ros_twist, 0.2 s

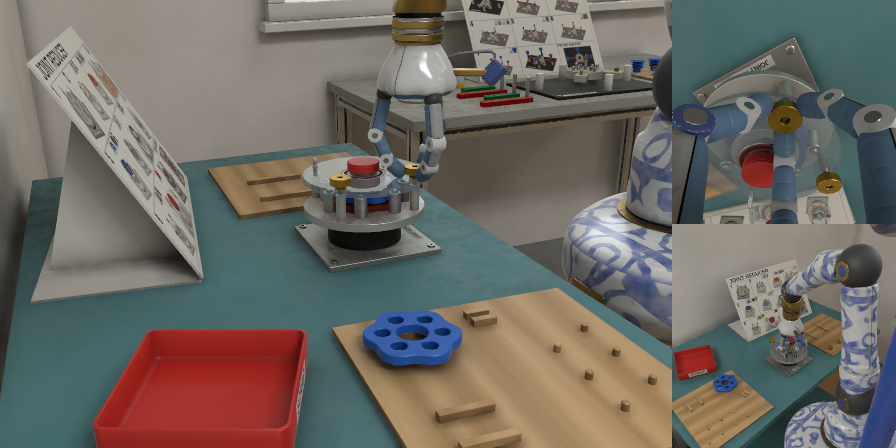R 392 -100 111, 1 0 -100, 84 54 1, 20, tips 0 -17 146, 16 10 146, -16 9 146. Base. Camera 758 666 361, -30 -88 -36, -94 33 -3

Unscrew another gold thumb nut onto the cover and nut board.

twist: {linear: {x: 0.001, y: -0.002, z: -0.003}, angular: {x: -0.05, y: 0.00, z: 2.23}}
gripper: {position: 0.006}
thumb: {thumb_x: 0.000, thumb_y: 0.000, thumb_z: 0.000}
index: {index_x: 0.000, index_y: 0.000, index_z: 0.000}
middle: {middle_x: 0.000, middle_y: 0.000, middle_z: 0.000}
cmd_vel: {linear: {x: 0.000, y: 0.000}, angular: {z: 0.00}}
